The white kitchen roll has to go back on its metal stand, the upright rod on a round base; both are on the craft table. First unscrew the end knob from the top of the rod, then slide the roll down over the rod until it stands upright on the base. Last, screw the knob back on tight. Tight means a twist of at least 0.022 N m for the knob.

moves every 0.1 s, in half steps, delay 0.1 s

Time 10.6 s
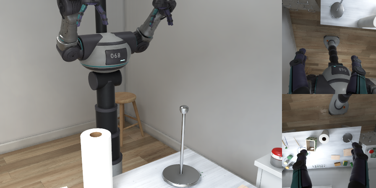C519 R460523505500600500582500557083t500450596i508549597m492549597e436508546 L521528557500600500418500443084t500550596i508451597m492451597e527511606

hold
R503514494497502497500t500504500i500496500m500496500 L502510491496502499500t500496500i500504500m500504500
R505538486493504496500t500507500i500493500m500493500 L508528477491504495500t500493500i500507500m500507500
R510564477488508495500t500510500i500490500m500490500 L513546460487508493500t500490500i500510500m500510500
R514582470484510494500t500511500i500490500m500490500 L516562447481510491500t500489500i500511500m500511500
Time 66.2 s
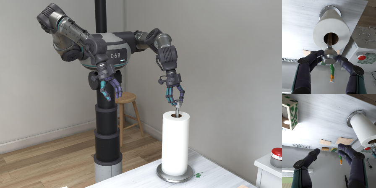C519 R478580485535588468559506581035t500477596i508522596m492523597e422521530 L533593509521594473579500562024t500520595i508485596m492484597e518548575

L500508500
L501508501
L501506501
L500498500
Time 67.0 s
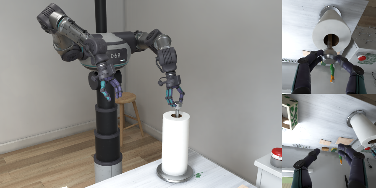C519 R478580485535588468559506581035t500477596i508522596m492523597e422521530 L533594509521594473579500562024t500519595i508484596m492484597e518549575

hold
L501500501499516501500t500486496i500514495
L503500503499532501500t500487497i500514496m500514495
L503500503500540500500t500488497i500513496m500513495
L504500501500540500500t500489498
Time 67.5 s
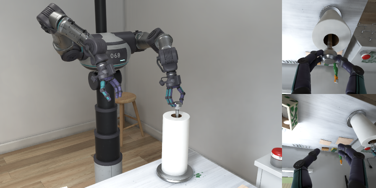C519 R478580485535588468559506581035t500477596i508522596m492523597e422521530 L533594509516594470587500549024t500519595i508484597m492484597e521547577

L504500501500540500500i500513496m500513496
L504500501499540501500i500512496
L503500500499540501500m500512496
L504500501500540500500
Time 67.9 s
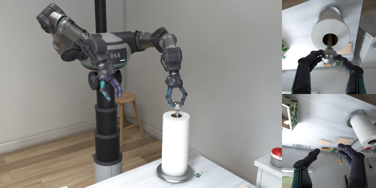C519 R478580485535588468559506581035t500477596i508522596m492523597e422521530 L533594509507594467598500522025t500519595i508484597m492483598e525548578

L503502500500540500500
L503500500499544499500
L501500501499564486500
L503502500499586475500
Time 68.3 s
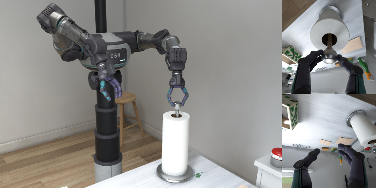C519 R478580485535588468559506581035t500477596i508522596m492523597e422521530 L533594509498594466599498490025t500519596i508484597m492483597e526550578

L503500500497596468500
L501500501497598465500
L501500499497598465500
L501500499496598463500i500510497m500509497
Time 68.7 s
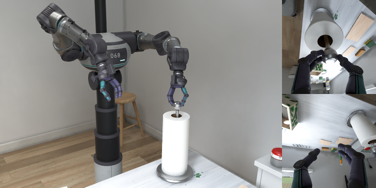C519 R478580485535588468559506581035t500477596i508522596m492523597e422521530 L534594509497594467567477429025t500521596i508485596m492485596e525551578

L501500499496598463500
L500500497496600463500m500508499
L500500497496600463500
L500500497496598463500
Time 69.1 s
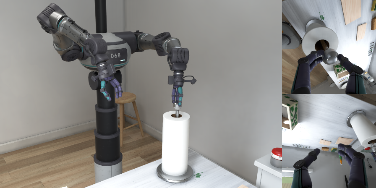C519 R478580485535588468559506581035t500477596i508522596m492523597e422521530 L534594509497594467496467406027t500522597i508485596m492484596e525552578

L499500499496598463500
L497498500496600466500
L499500499496600466500t500486495i500508498
L499500499497600465500
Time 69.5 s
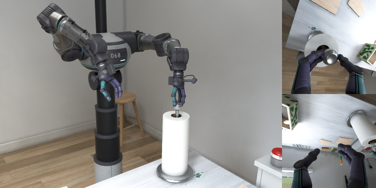C519 R478580485535588468559506581035t500477596i508522596m492523597e422521530 L534594509497594467428475435026t500522597i508485596m492484597e525552578

L497500500496600463500
L499500501497598465500i500510497m500511497
L499500501497598465500
L499500501497600465500
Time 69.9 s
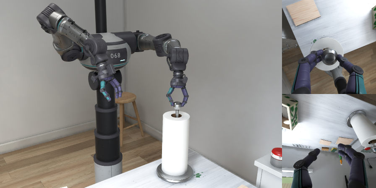C519 R478580485535588468559506581035t500477596i508522596m492523597e421521530 L534594509498594467400498500025t500519595i508484597m492483597e525553578

L501500501497600465500t500490498i500512496m500513496
L501502501497592468500
L501502501499558477500
L501502501500522492500t500491498i500514495
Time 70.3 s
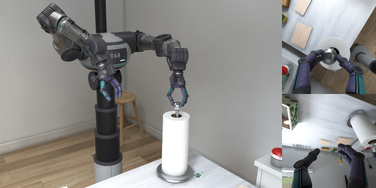C519 R478580485535588468559505581035t500477596i508522596m492523597e422521530 L534594509497594466424520562025t500519595i508483598m492483598e526553578

L501502501500504497500
hold
L500498500500500500500
hold
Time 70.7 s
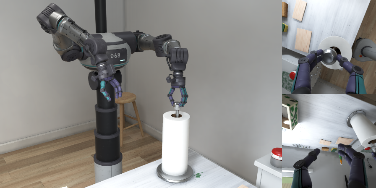C519 R478580485535588468559505581035t500477596i508522596m492523597e422521530 L534594509498594467428522566025t500519595i508483598m492483598e525553578

hold
L500500503
L499498501500500500500
L500498500
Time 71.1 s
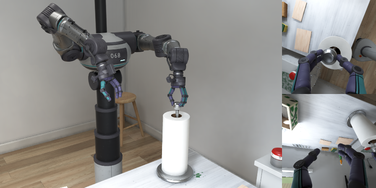C519 R478580485535588468559506581035t500477596i508522596m492523597e422521530 L534594509497594467428521566025t500519595i508483598m492483598e525553578

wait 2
Lt500491498i500513495m500512496
Lt500496499i500506498m500506498
Lt500501500i500499500m500500501
Lm500499500
Lt500501500
Lt500501500i500499500m500500499
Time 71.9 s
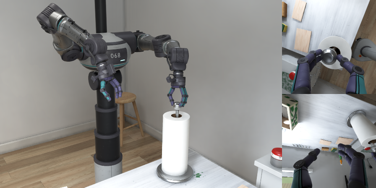C519 R478580485535588468559506581035t500477596i508522596m492523597e422521530 L533594508497594467428521566029t500521595i508481598m492481598e525553577

Lt500502500m500499500
Lt500506500i500494499m500494499
Lt500508500i500492499m500492499
Lt500506501i500493499
Lt500502500i500497499m500497499
Lt500499501m500499500
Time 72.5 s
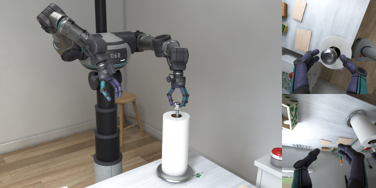C519 R478580485535588468559506581035t500477596i508522596m492523597e422521530 L533594508497594467428521566043t500528596i508474597m492474597e525553577

Lt500498500
L501500501500472508500
L501502501501430523500
L501502501501402534500
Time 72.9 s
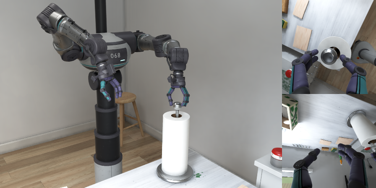C519 R478580485535588468559506581035t500477596i508522596m492523597e422521530 L534594509498594467413515547041t500526596i508474597m492474597e525553578

L501502501503394538500
L499500501503394538500
L499500501503392538500
L501500501503392538500
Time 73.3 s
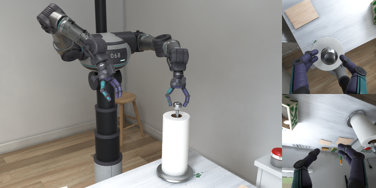C519 R478580485535588468559506581035t500477596i508522596m492523597e422521530 L534595509498594467405488472041t500526596i508474597m492474597e525553578

L500500500503394538500
L500500500503394538500
L500498500503392538500
L500498500503392538500
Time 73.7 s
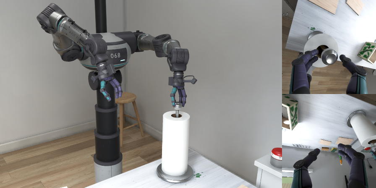C519 R478580485535588468559506581035t500477596i508522596m492523597e422521530 L534595509497594467458469415041t500526596i508474597m492474597e525553578

L499500501503392538500
L499500501503394538500
L501500501503394538500
L500500500503392538500
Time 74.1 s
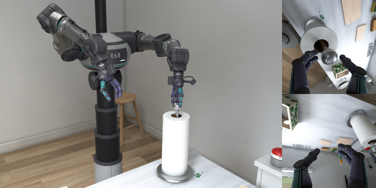C519 R478580485535588468559506581035t500477596i508522596m492523597e422521530 L534595509497594466539470413041t500526596i508474597m492474597e525553578

L499500501503392538500
L499498501503394538500
L500498500503394538500
L500500500503392538500
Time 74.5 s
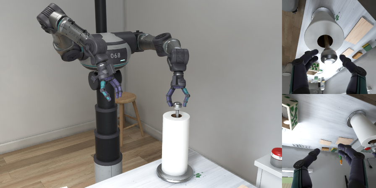C519 R478580485535588468559506581035t500477596i508522596m492523597e422521530 L534595509497594466594491467041t500526596i508474597m492474597e526552578

L500500500503392538500
L501500501501420528500
L499498501501462514500
hold
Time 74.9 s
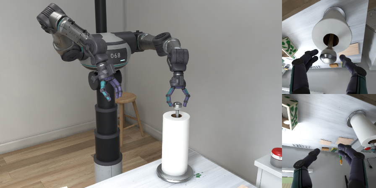C519 R478580485535588468559506581035t500477596i508522596m492523597e422521530 L534595509498594466597511522041t500526596i508474597m492474597e526551578

hold
L500500500
Lt500496500i500504500m500504500
Lt500495500i500505500m500505500
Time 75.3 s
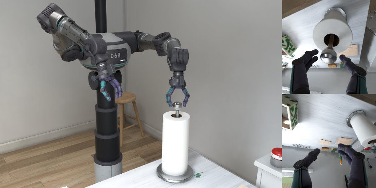C519 R478580485535588468559506581035t500477596i508522596m492523597e422521530 L534595509497594466597511523040t500526596i508475597m492474597e526552578

Li500505500m500505500
Lt500495500i500505500m500505500
Lt500495500i500505500m500505500
Lt500495500i500505500m500505500
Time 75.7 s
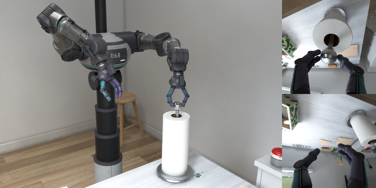C519 R478580485535588468559506581035t500477596i508522596m492523597e422521530 L534595509497594466597511523029t500520596i508480597m492480597e526552578

Lt500501500i500501500m500505500
Lt500497499i500502499m500502499
Lt500493498i500505499m500505498
Lt500488497i500508498m500508498
L499500501500528489500t500488497i500509498m500509498
L499500501499570475500
L499500501499596466500i500509498
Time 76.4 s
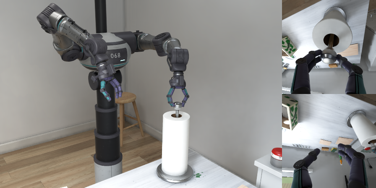C519 R478580485535588468559506581035t500477596i508522596m492523597e422521530 L534595509498594466600505508026t500519596i508482596m492482597e526552578

L501500501497604462500t500488496
L501500501497608462500m500507498
L501500501497608462500
L501500501497608462500
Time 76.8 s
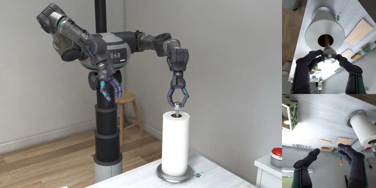C519 R478580485535588468559505581035t500477596i508522596m492523597e422521530 L534595509497594467575480437026t500520596i508482596m492483596e525553578

L501500501496606461500
L500500500496606461500i500507499m500505500
L501500499496608461500
L501500499496608461500
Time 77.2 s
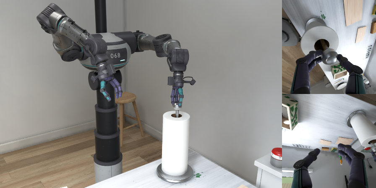C519 R478580485535588468559506581035t500477596i508522596m492523597e422521530 L534595509497595467503468405027t500521597i508483596m492483596e525553578

L500498500496608461500
L501498501494606462500
L501498501496606463500
L500500500497608462500
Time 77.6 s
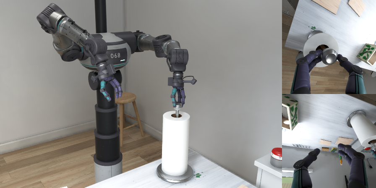C519 R478580485535588468559505581035t500477596i508522596m492523597e422521530 L534595509498594467428475435027t500520596i508482597m492482597e526553578

L500500500497608462500
L501500501497606462500t500487496m500508498
L501500501497606462500
L503500500497608462500
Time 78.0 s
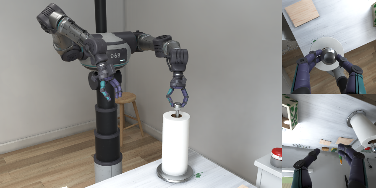C519 R478580485535588468559506581035t500477596i508522596m492523597e422521530 L534595509498594467400500506025t500518595i508482597m492482597e526554578

L503502500497608462500t500489497i500509497
L501504499497580470500
L501504499499538486500
hold
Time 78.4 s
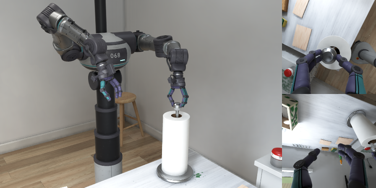C519 R478580485535588468559506581035t500477596i508522596m492523597e422521530 L534595509498594467427521565025t500518595i508481597m492482597e526554578

hold
Lt500490498
Lt500495499i500505499m500504499
Lt500500499i500499500m500499500
Lt500501500
Li500499500m500499500
Lt500501500i500499500m500499500
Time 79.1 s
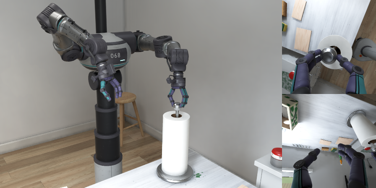C519 R478580485535588468559506581035t500477596i508522596m492523597e422521530 L534595509498594467428521566029t500520595i508480597m492481597e526554578

Li500498500m500498500
Lt500505500i500495500m500494500
Lt500507501i500495500m500493500
hold
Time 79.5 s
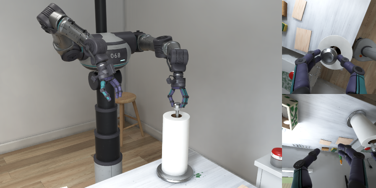C519 R478580485535588468559506581035t500477596i508522596m492523597e422521530 L534595509498594467428522566034t500523595i508477597m492478597e525554578

Lt500503501
hold
Lt500499500
L500498500499474510500
L500498500500432524500
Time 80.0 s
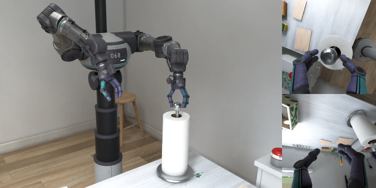C519 R478580485535588468559506581035t500477596i508522596m492523597e422521530 L534595509498594467426521564042t500527596i508474597m492474597e526554578

L500500500501402534500
L500500503503394538500
L500500503503394538500
L500498500503392538500
